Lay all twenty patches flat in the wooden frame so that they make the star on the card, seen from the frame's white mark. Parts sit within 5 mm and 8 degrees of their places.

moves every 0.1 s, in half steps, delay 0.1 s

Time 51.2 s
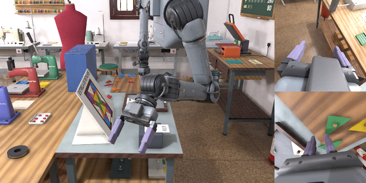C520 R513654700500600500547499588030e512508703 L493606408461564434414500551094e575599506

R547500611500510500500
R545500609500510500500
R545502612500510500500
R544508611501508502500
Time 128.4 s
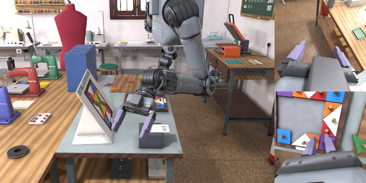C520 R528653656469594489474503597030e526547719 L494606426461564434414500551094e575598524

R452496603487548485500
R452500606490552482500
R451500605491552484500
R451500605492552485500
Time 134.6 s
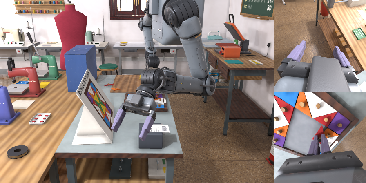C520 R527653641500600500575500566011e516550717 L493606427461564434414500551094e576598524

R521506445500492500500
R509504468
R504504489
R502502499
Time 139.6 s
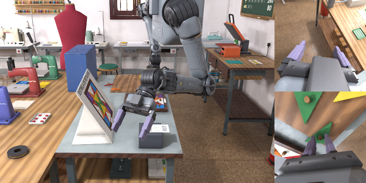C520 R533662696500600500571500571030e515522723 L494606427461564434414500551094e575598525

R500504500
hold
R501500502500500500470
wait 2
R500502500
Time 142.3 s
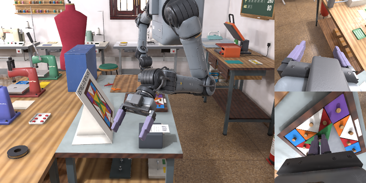C520 R514655650500600500591500458011e511542719 L493606426461564434414500551094e576598524

R498504491e489512494
R499502498500502500500
hold
hold
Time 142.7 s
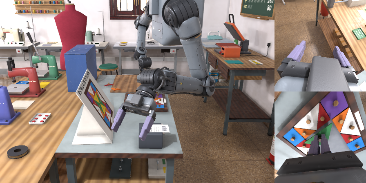C520 R513655648500600501588500453011e509545717 L494606427461564434414500551094e575598524

R502510499
R502520499502500499500
R502524499
R500524500
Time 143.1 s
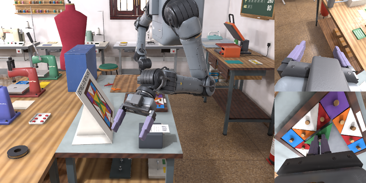C520 R513658648501600501588500453011e509547717 L494606427461564434414500551094e575598524

R500518503
R501510504
hold
R501502502500498500519
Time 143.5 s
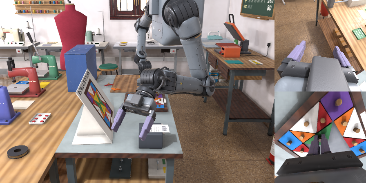C520 R513661648501600501588500453011e509549716 L493606427461564434414500551094e575598524

hold
hold
hold
hold
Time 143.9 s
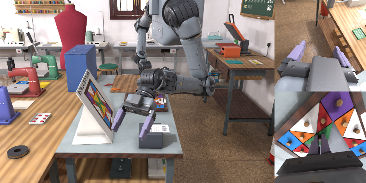C520 R513662648501600501589500454011e509549716 L494606427461564434414500551094e575598524

hold
hold
hold
R500490500
R498478501
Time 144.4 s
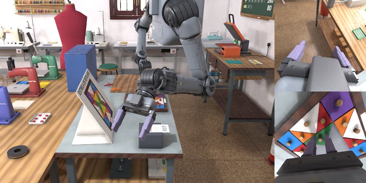C520 R513662648501600501589500454030e509549716 L493606427461564434414500551094e575598524

R498470513500502500500
R499470530500506500500
R499478562500510500500
R497486591500514500500
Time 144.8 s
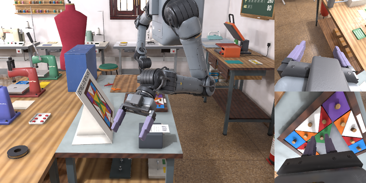C520 R513656652501600501588500452030e510543718 L493606426461564434414500551094e575598524

R495492613500516500500
R495496622498518501500
R495498624498520501500
R495498624500520500500
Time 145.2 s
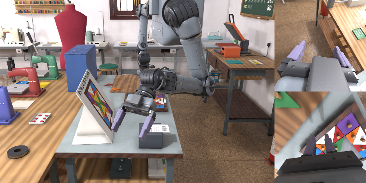C520 R512654675501600501581500441030e513522723 L493606427461564434414500551094e575598525

R495500624500518500500
R496500626500518500500
R496500626500518500500
R495500624501518502500
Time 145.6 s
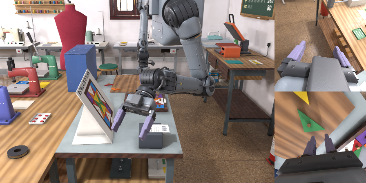C520 R511654703501600501571500430030e514510723 L493606427461564434414500551094e575598524

R495500622501520502500
R496498623500520500500
R495498624498518501500
R496500626500518500500
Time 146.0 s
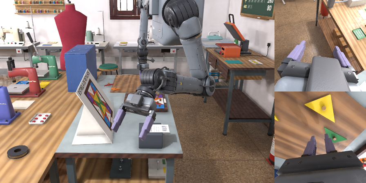C520 R510654731501600500560500420030e514508722 L493606427461564434414500551094e575598524

R498504625500520500500
R495508622500520500500
R494512617501518502500
R497514609501516502500
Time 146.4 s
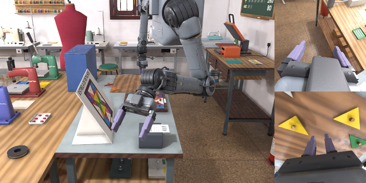C520 R509654759501600499548499412030e514516723 L494606427461564434414500551094e575598524

R497512588501512502500
R497510561503508500500
R499506535502506499500
R499504517
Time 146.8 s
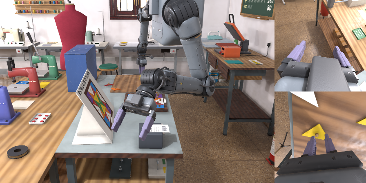C520 R509657778500600500539500408030e514531722 L494606427461564434414500551094e575598524

hold
hold
hold
R500510500
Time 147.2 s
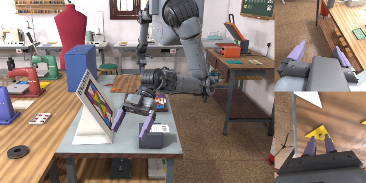C520 R509657780500600500538499407030e515534722 L493606427461564434414500551094e575598524

R500520497
R500526497
R502524499
R502516499
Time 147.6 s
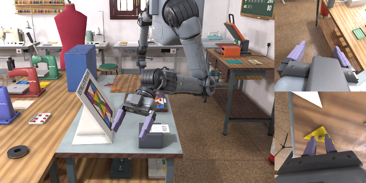C520 R509662780500600499538499407030e515538721 L494606427461564434414500551094e575598524

hold
hold
R500498503501500502470
hold
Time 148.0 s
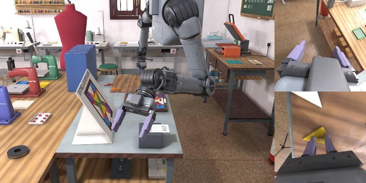C520 R509663780500600500538500407030e515541720 L493606427461564434414500551094e575598524

R500502500
hold
hold
hold
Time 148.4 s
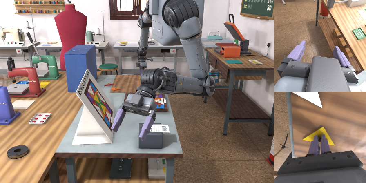C520 R509663780500600500538500407011e515541720 L493606427461564434414500551094e575598524

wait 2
R500484500
R499468498
R499460493500494500500
R503462476499484498500
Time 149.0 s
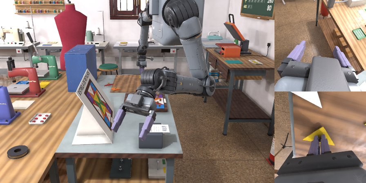C520 R509660780500600500538501407011e515536721 L494606426461564434414500551094e575598524

R508470448499468498500
R508480424500452500500
R509490407500444500500
R511496400497438500500
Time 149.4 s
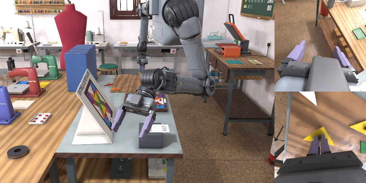C520 R510653769500600501559501419011e514520723 L493606427461564434414500551094e575598524

R511498397497436500500e507458499
R509500399500436500500e504468499
R508502397500436500500
R511500397499436498500
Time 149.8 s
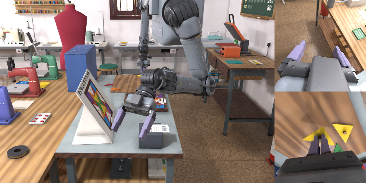C520 R512652747500600500590501456011e515510723 L494606427461564434414500551094e575598524

R511500397499434498500
R509500399500434500500
R511502397498436501500
R511502397498436501500
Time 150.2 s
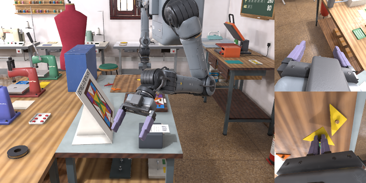C520 R514652724500600501600500506011e513507722 L494606427461564434414500551094e576598524

R511500397500436500500
R508500397500436500500
R509500399499436498500
R511500397499436498500
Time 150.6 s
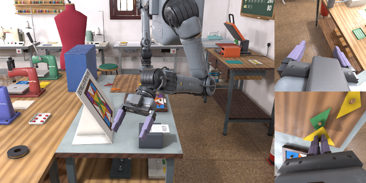C520 R516652700499600500585500553011e513510722 L494606427461564434414500551094e576598524

R509500399498436501500
R511502397498436501500
R509502399500436500500
R508500397500436500500
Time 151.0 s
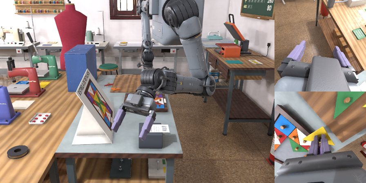C520 R519652678500600499549501587011e513519723 L494606427461564434414500551094e576598524

R509502399500436500500
R509506399500436500500
R509508401500438500500
R509508410500444500500
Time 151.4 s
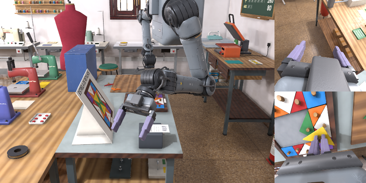C520 R521653655500600500501500600011e514537721 L494606427461564434414500551094e576598524

R509508428500456500500e495574473
R506508449500468500500e490554477
R502504472500482500500
R501502489500492500500
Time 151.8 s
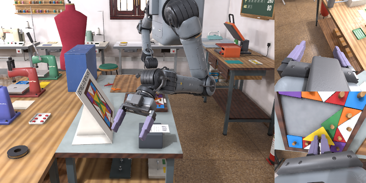C520 R522655638500600500466500594011e513553715 L494606426461564434414500551094e576598524

hold
hold
hold
R500510500
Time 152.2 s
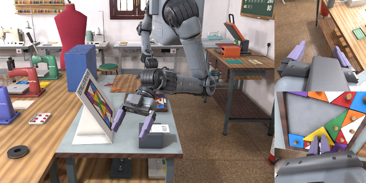C520 R522655637500600500463500593011e513555714 L494606427461564434414500551094e575598524

R500520497
R500524497501500502500
R500524500
R503518503
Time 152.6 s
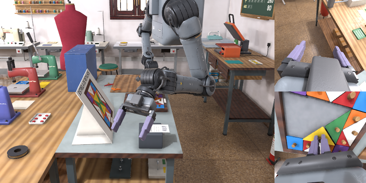C520 R522659636499600500463499593011e513557713 L493606427461564434414500551094e575598524

R502512506
R502506506
R501502504500500500519
hold
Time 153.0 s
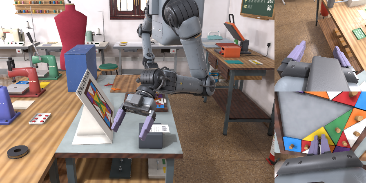C520 R523662637499600500463500593011e514558713 L493606427461564434414500551094e575598524

hold
hold
hold
hold
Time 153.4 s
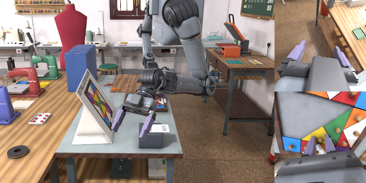C520 R523662638499600500463499593030e514558713 L494606427461564434414500551094e575598524

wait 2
R500488500
R500474500500502500500
R501468513500506500500
R504468529502514499500
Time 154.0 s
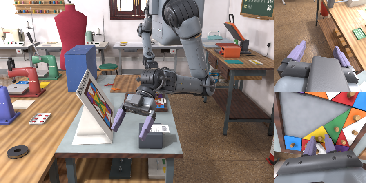C520 R523659638499600500464499593030e514556714 L494606427461564434414500551094e575598524

R506476561503532497500
R508484591503548497500
R513492611503556497500
R512496620505560496500
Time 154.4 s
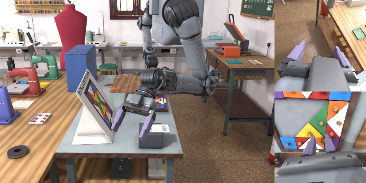C520 R524654651501600502486498599030e514542719 L493606426461564434414500551094e575598524

R512498623506562498500
R512498623506562498500
R513500624507562499500
R515500623509562498500
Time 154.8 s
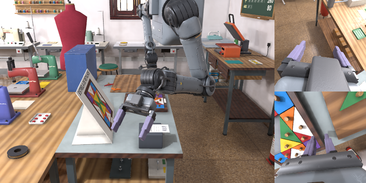C520 R527653678505600504533494594030e514522723 L493606427461564434414500551094e575598524

R513500621509562498500
R512500623510564499500
R513498624511562501500
R515498623510562502500
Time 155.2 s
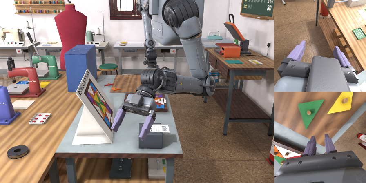C520 R530653705509599508573488567030e513511722 L493606427461564434414500551094e575598524

R513500621510562502500
R513500621511562501500
R511500621513562502500
R512498623513562502500
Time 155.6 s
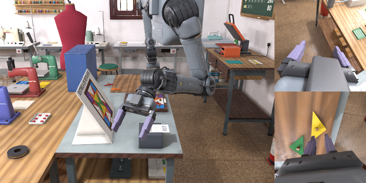C520 R533653733512599510596485524030e513509722 L493606427461564434414500551094e575598524

R513498621513562502500
R513500621515562502500
R513504621517560504500
R513508621515560505500
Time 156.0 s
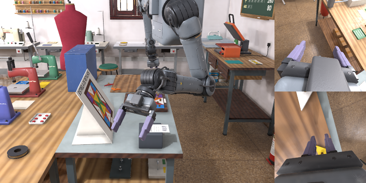C520 R537653764517598514594488469030e515518723 L493606427461564434414500551094e575598524

R512510617515558505500
R510512608515554502500
R509512586514542504500
R506512561511530504500
